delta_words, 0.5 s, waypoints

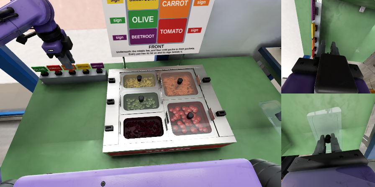R 556 473 193, 0 100 0, 99 0 14, 21. L -291 388 388, 0 100 1, 7 1 -100, 21. Base. Head -4 58. Camera 1360, 0 85 53, 100 0 0

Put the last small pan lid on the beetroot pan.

R left 133 up 80 away 47 ccw 18 close 21 L right 0 B500500500 E500500
